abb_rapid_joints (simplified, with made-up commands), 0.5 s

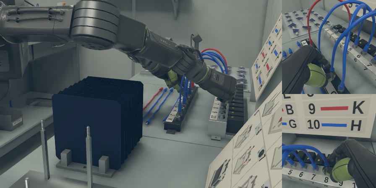R joints 97 43 -118 78 47 -28 122, 696 -244 91, 40 53 -74, 81 -59 2, 0, tips 15 37 124, 16 56 125, 7 45 63, -10 43 56, -22 42 51. L joints 78 -2 -91 69 28 -79 135, 623 -101 65, 41 -40 -82, -72 -69 -3, 0, tips 16 -39 124, 16 -58 125, 7 -45 63, -10 -43 56, -22 -42 51. Torso joints 372. Base. Camera 212 -1072 391, 24 92 -31, 97 -25 2
T_ROB_R: MoveAbsJ [97.0,43.1,-118.1,78.5,47.0,-27.6,121.8], v10, fine, tool0;
T_ROB_R: g_MoveTo 0.0;
T_ROB_R: Set_thumb [15.4,37.1,123.7];
T_ROB_R: Set_index [16.2,56.3,125.1];
T_ROB_R: Set_middle [6.5,45.0,63.3];
T_ROB_R: Set_ring [-9.9,43.2,56.1];
T_ROB_R: Set_little [-21.7,41.7,51.1];
T_ROB_L: MoveAbsJ [77.9,-2.3,-91.3,69.3,28.3,-78.5,135.4], v10, fine, tool0;
T_ROB_L: g_MoveTo 0.0;
T_ROB_L: Set_thumb [16.2,-38.7,123.6];
T_ROB_L: Set_index [15.8,-58.0,125.3];
T_ROB_L: Set_middle [6.9,-44.6,63.1];
T_ROB_L: Set_ring [-9.9,-42.6,55.9];
T_ROB_L: Set_little [-21.7,-41.6,50.8];
Set_torso [371.7];
Set_base [0.0,0.0,0.0];

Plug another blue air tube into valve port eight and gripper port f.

T_ROB_R: MoveAbsJ [95.6,42.8,-117.7,77.6,46.1,-27.1,122.3], v20, fine, tool0;
T_ROB_R: g_MoveTo 0.3;
T_ROB_R: Set_thumb [19.8,69.3,107.8];
T_ROB_R: Set_index [23.2,23.6,106.2];
T_ROB_R: Set_middle [6.5,45.0,62.3];
T_ROB_R: Set_ring [-10.3,42.8,55.8];
T_ROB_R: Set_little [-21.3,41.7,51.1];
T_ROB_L: MoveAbsJ [77.0,-2.8,-91.7,67.9,27.8,-77.6,135.4], v20, fine, tool0;
T_ROB_L: g_MoveTo 0.2;
T_ROB_L: Set_thumb [19.7,-70.2,107.1];
T_ROB_L: Set_index [22.9,-23.9,106.2];
T_ROB_L: Set_middle [6.9,-44.1,63.2];
T_ROB_L: Set_ring [-10.2,-42.1,56.2];
T_ROB_L: Set_little [-21.3,-41.4,50.9];
Set_base [0.0,-0.1,0.0];
